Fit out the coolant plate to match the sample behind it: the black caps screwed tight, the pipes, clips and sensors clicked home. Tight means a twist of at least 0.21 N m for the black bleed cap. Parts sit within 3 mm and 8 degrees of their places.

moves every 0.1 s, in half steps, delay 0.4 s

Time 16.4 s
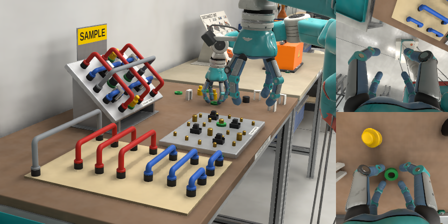C516 R548612706500600501535501407045t500471623i530500623m500529623r471500623e618542699 L538551480500600501432500573070t500542623i541500623m500459623r459500623e583509424

R500502500
hold
Rt500506500i494500500m500495500r505500500
Rt500512500i488500500m500489500r512500500
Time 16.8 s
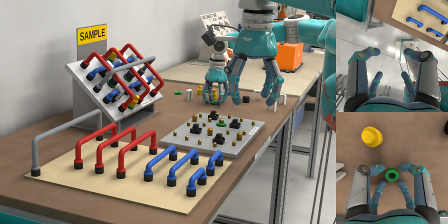C516 R547613706500600501535501406045t500471623i530500623m500529623r471500623e617542699 L538551480500600501432500573070t500542623i541500623m500459623r459500623e583509424

Rt500512500i488500500m500489500
Rt500503499i495500499m500495499r505500499
Rt500506497i491500496m500490496r509500496
Rt500510495i486500493m500485493r514500493
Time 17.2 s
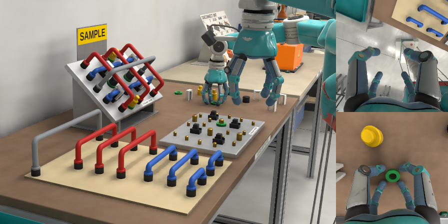C516 R547614706500600501535501406036t500476623i526500623m500525623r475500623e617543699 L538551480500600501432500573070t500542623i541500623m500459623r459500623e583509424

hold
hold
R501482499
R501464499
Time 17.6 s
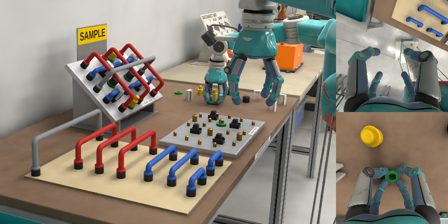C516 R547614706500600501535501407026t500481622i520500622m500520622r481500622e617543699 L538551480500600501432500573070t500542623i541500623m500459623r459500623e583509424

R501452501
R501448499
R500444494
R498444486
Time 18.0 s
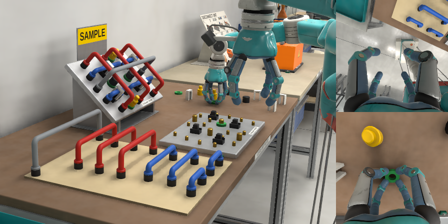C516 R547611706500600501536501407025t500481622i520500622m500520622r481500622e618541699 L538551480500600501432500573070t500542623i541500623m500459623r459500623e583509424

R496452469
R495466451
R494480439
R493492429
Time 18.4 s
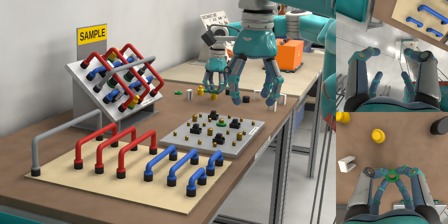C516 R547601705500600501535501406025t500481622i520500622m500520622r481500622e619537699 L538551480500600501432500573070t500542623i541500623m500459623r459500623e583509424

R492496422
R489496419
R490496416
R491496414499500501500
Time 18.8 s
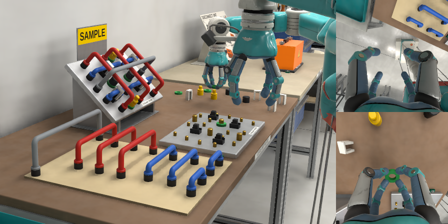C516 R545595692500600501535501406025t500481622i520500622m500520622r481500622e617536699 L538551480500600501432500573070t500542623i541500623m500459623r459500623e583509424

R491496414
R488498414
R490498416
R491498414
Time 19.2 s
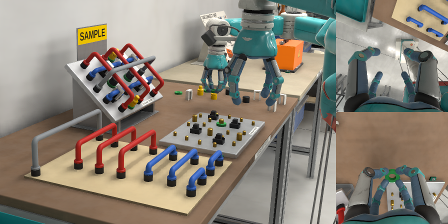C516 R543595675500600501535501406025t500481622i520500622m500520622r481500622e611540698 L538551480500600501432500573070t500542623i541500623m500459623r459500623e583509424

R493498413e450520477
R495498413
R494496415
R492496416
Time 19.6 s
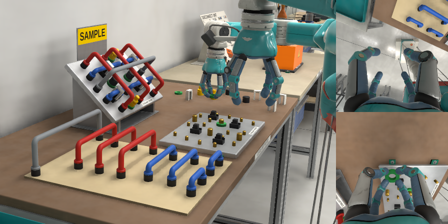C516 R540595656500600501535501406025t500481622i520500622m500520622r481500622e602546694 L538551480500600501432500573070t500542623i541500623m500459623r459500623e583509424

R491498417
R491498420
R489498424
R492498427
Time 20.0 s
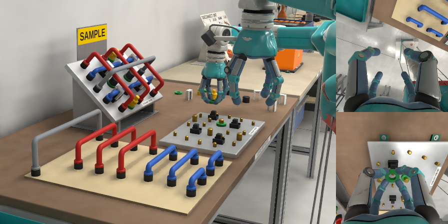C516 R538596640500600501535501406025t500481622i520500622m500520622r481500622e593549689 L538551480500600501432500573070t500542623i541500623m500459623r459500623e583510424

R493496429e457506455
R496496429e457488458
R494496433
R494500439
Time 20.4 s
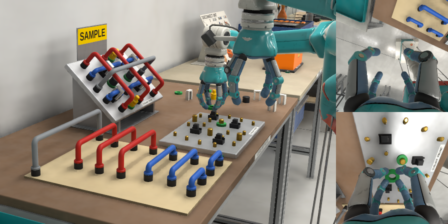C516 R535596621500600501535501406025t500481622i520500622m500520622r481500622e579555678 L538551480500600501432500573070t500542623i541500623m500459623r459500623e583510424

R495506449
R497514457
R499524474
R502528490499502501500
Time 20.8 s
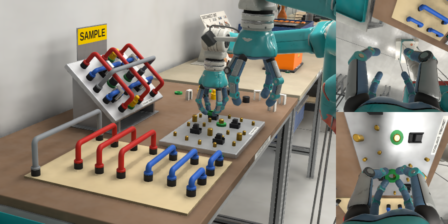C516 R533596607500600501535501406025t500481622i520500622m500520622r481500622e570554668 L538551480500600501432500573070t500542623i541500623m500459623r459500623e583510424

R503518500
hold
hold
hold
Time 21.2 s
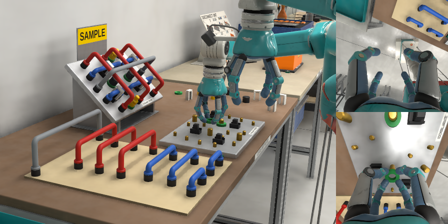C516 R533601601500600501535501406025t500481622i520500622m500520622r481500622e568556664 L538551480500600501432500573070t500542623i541500623m500459623r459500623e583510424

hold
hold
hold
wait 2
R503500500
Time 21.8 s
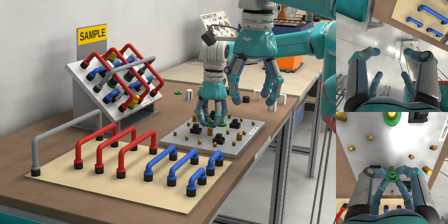C516 R533602601499600500535500406025t500481622i519500622m500520622r481500622e568558664 L538551480500600501432500573070t500542623i541500623m500459623r459500623e583510424

R503502500
R503502500
R501504501
R500504500
R501506499
R501506499
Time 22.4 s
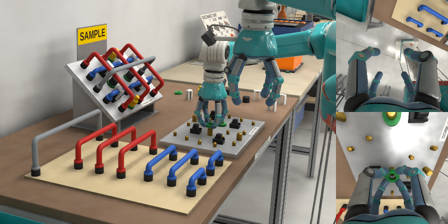C516 R533603601499600500535500406025t500481622i519500622m500520622r481500622e568558664 L538551480500600501432500573070t500542623i541500623m500459623r459500623e583510424

R503506500i488499495m500486493r512499495
R501506501
R500506500
R500504500
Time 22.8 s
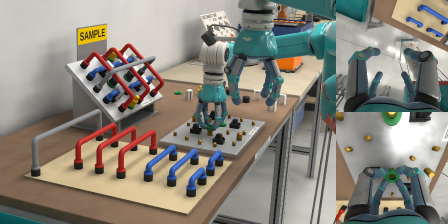C516 R533605601499600500535500406025t500481622i519500622m500520622r481500622e569559664 L538551480500600501432500573070t500542623i541500623m500459623r459500623e583510424

R503504500
R503504500
R501504501
R501504501
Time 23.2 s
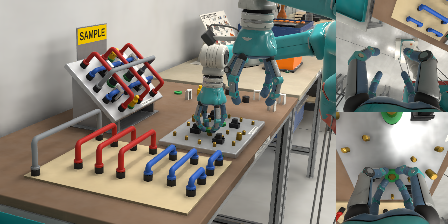C516 R533607601499600500535500406025t500481623i519500622m500520622r481500622e569560664 L538551480500600501432500573070t500542623i541500623m500459623r459500623e583510424

R501504501
R501502501
R501500501
R501500501
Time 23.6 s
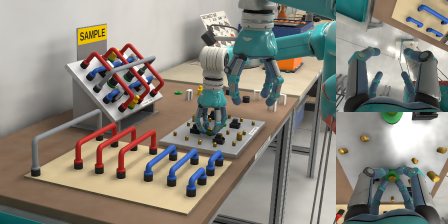C516 R533609601499600500535500406025t500481623i519500622m500520622r481500622e569561664 L538551480500600501432500573070t500542623i541500623m500459623r459500623e583510424

hold
hold
hold
Rt500505498i493499497m500492497r507499497
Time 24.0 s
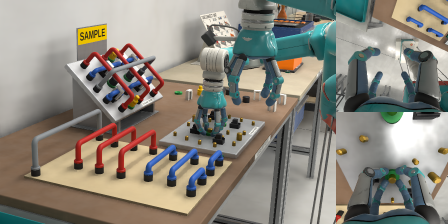C516 R533610601499600500535500406025t500481622i519500622m500520622r481500622e569561664 L538551480500600501432500573070t500542623i541500623m500459623r459500623e583510424

Rt500501500i499500500m500499500r501500500
Rt500499500i501500500m500501500r499500500
Rt500497500i503500500m500502500r497500500
Rt500496500i504500500m500503500r497500500
Rt500492500i507500500m500506500r493500500
Rt500492500i507500500m500508500
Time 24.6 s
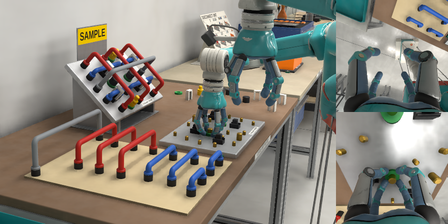C516 R533610601499600500535500406027t500481623i520500623m500521623r480500623e569561664 L538551480500600501432500573070t500542623i541500623m500459623r459500623e583510424

Rt500492500i507500500m500509500
Ri506500501m500507501
Rt500499501m500506501
Rt500501500i501500500m500501500r501500500
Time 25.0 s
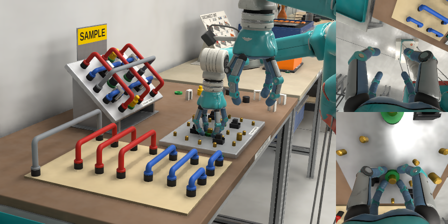C516 R533610601499600500535500406039t500474623i526500622m500526622r474500623e569561664 L538551480500600501432500573070t500542623i541500623m500459623r459500623e583510424

Rt500505499i493500499m500493499r507500499
Rt500509497i487500496m500486496r512500496
Rt500510497i485500495m500484495r513500495
Rt500497501i504500501m500502501r494500501
Ri509500503m500507503r490500503
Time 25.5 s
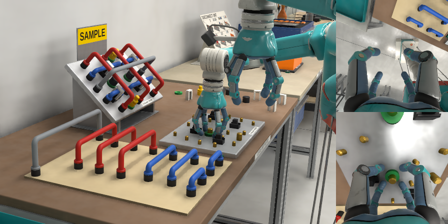C516 R533610601499600500535500406048t500470623i530500623m500532623r473500623e569561664 L538551480500600501432500573070t500542623i541500623m500459623r459500623e583510424

Ri511500503m500509503r488500503
Ri505500502m500505502r495500502
R501486499i503500501m500503501r499500500
R501470499
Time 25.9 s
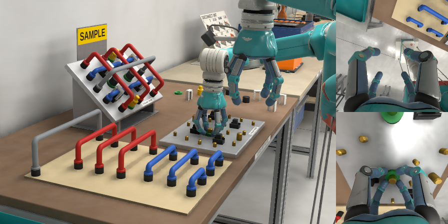C516 R533610601499600500535500406034t500476622i522500621m500523621r478500621e569561664 L538551480500600501432500573070t500542623i541500623m500459623r459500623e583510424

R501456499i500500501
R503448500i499500500m500499500
R505446509
R513448523
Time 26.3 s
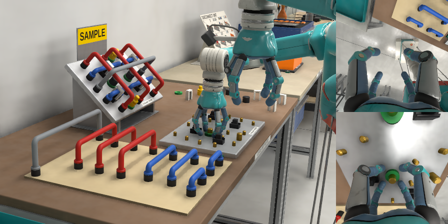C516 R533608601499600500535500406044t500471623i529500623m500529624r470500623e569560664 L538551480500600501432500573070t500542623i541500623m500459623r459500623e583510424

R519460542500498500500
R525480558
R528492568501494499500
R528494574500492500500
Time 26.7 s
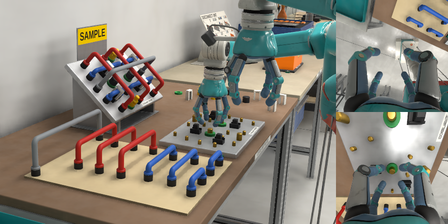C516 R533598602499600500535500406044t500471623i529500624m500529624r471500623e569555666 L538551480500600501432500573070t500542623i541500623m500459623r459500623e583510424

R528494577499490499500
R530496580500490500500
R533496583501490499500
R534496584501490499500
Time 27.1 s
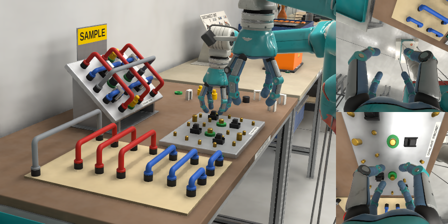C516 R538595613499600500537500407044t500471623i529500623m500529623r471500623e575553674 L538551480500600501432500573070t500542623i541500623m500459623r459500623e583510424

R534496587500490500500
R534496587500490500500i501500500m500501500
R536494589500490500500e584444538
R536494589500490500500
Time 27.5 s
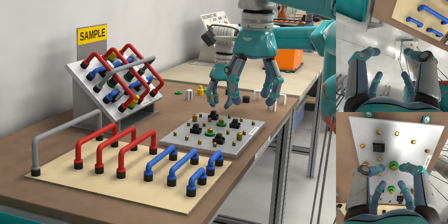C516 R545594632500600500544500410044t500471623i529500623m500529623r471500623e593547690 L538551480500600501432500573070t500542623i541500623m500459623r459500623e583510424

R535496591500490500500
R534498590500490500500
R534496590500490500500
R536496589500490500500
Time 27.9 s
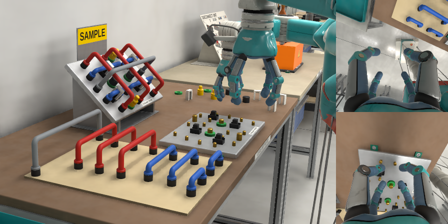C516 R552594649500600500550500413044t500471623i529500624m500529624r471500623e607539696 L538551480500600501432500573070t500542623i541500623m500459623r459500623e583509424

R537496587500490500500
R537496587501492499500
R536496586501490499500
R536496583500490500500
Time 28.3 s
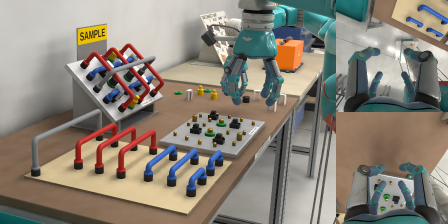C516 R559594668500600500556500417045t500471623i530500624m500529624r471500623e624525698 L538551480500600501432500573070t500542623i541500623m500459623r459500623e583509424

R535496581500490500500
R531498577500490500500
R529498576500492500500
R529496573501494501500
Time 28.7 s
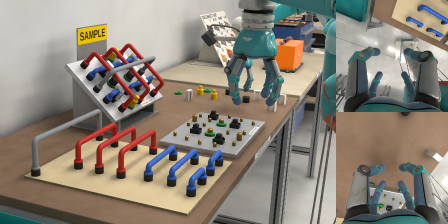C516 R568594689500600500563500422045t500471623i530500624m500529624r471500623e635509694 L538551480500600501432500573070t500542623i541500623m500459623r459500623e583509424

R527500567
R523508560
R517524544
R511538525
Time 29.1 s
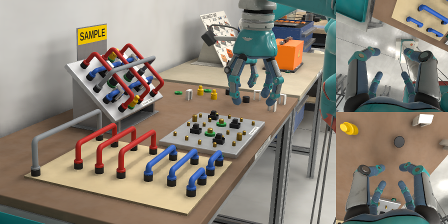C516 R575594706500600500567500426045t500471623i530500624m500529624r471500623e637505692 L538551480500600501432500573070t500542623i541500623m500459623r459500623e583509424

R505544509
R501542501
R500528500
R500510500
